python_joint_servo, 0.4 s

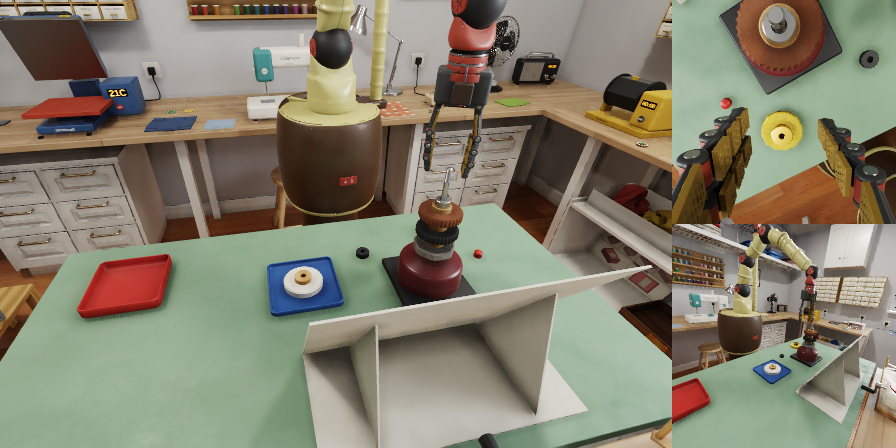R joints -5 14 25 89 1 52 39, 613 51 247, 0 1 -100, -57 -82 0, 60. Torso joints 255. Base. Camera 1150 -380 547, -77 28 -57, 33 94 0
arm.servo_j([-0.082, 0.246, 0.441, 1.547, 0.009, 0.903, 0.686])
arm.gripper.move(0.060)
torso.move(0.255)
base.move(0.000, 0.000, 0.000)

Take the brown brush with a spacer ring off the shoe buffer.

arm.servo_j([-0.075, 0.262, 0.437, 1.530, 0.005, 0.909, 0.681])
